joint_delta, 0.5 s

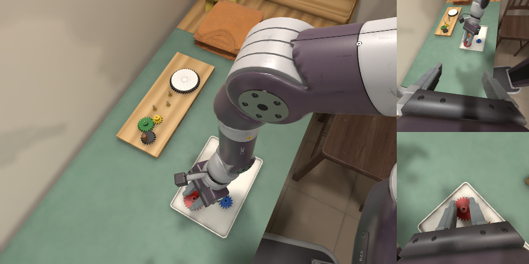R joints 11 47 60 76 133 32 -4, 424 -173 851, 39 32 -86, 64 -77 0, 31. L joints 15 47 -4 119 66 52 1, 430 123 1087, 7 -73 -68, -95 16 -27, 94. Torso joints 864. Base. Camera 349 -54 1542, 13 -41 -90, -98 -22 -5

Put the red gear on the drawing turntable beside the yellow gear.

R505495500506495499501469 B500500500
